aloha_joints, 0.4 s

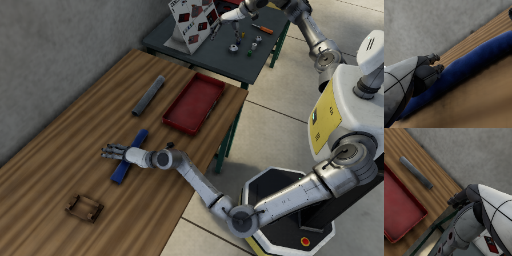R joints 46 87 -13 109 -98 87 -147, 539 -379 1068, 0 0 -100, 100 0 0, 104, tips 9 -10 133, 25 112 135, 7 113 135, -11 113 131. L joints 46 34 -44 79 11 -45 52, 850 200 800, 42 -5 -91, -90 9 -42, 38, tips 31 -106 100, 29 -155 105, 5 -165 110, -19 -157 106. Torso joints 608. Base. Camera 534 756 1803, 7 -62 -78, -98 -17 5
[0.800, 0.591, -0.766, 1.381, 0.192, -0.789, 0.908, 0.37, 0.031, -0.106, 0.100, 0.029, -0.155, 0.105, 0.005, -0.165, 0.110, -0.019, -0.157, 0.106, 0.799, 1.512, -0.220, 1.902, -1.712, 1.521, -2.571, 1.00, 0.009, -0.010, 0.133, 0.025, 0.112, 0.135, 0.007, 0.113, 0.135, -0.011, 0.113, 0.131, 0.608, 0.000, 0.000, 0.000]

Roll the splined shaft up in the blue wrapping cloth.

[0.863, 0.535, -0.778, 1.211, 0.220, -0.709, 0.874, 0.46, 0.028, -0.096, 0.109, 0.029, -0.155, 0.105, 0.005, -0.165, 0.110, -0.019, -0.157, 0.106, 0.806, 1.507, -0.226, 1.899, -1.715, 1.526, -2.571, 1.00, 0.009, -0.010, 0.133, 0.025, 0.112, 0.135, 0.007, 0.113, 0.135, -0.011, 0.113, 0.131, 0.608, 0.000, 0.000, 0.000]
